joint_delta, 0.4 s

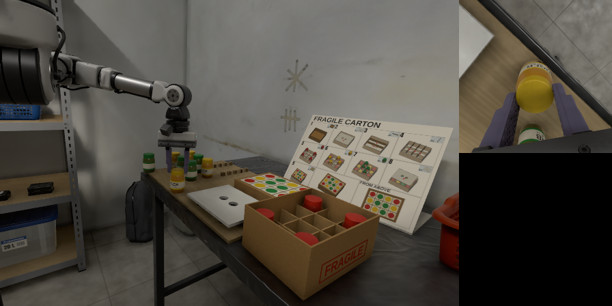R joints -83 97 97 131 89 80 74, 583 111 83, 0 0 -100, -85 53 0, 40. Torso joints 598. Base. Camera 300 -546 302, 58 79 -22, 81 -58 6

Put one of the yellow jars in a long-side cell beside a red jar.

R496510479502479508503460
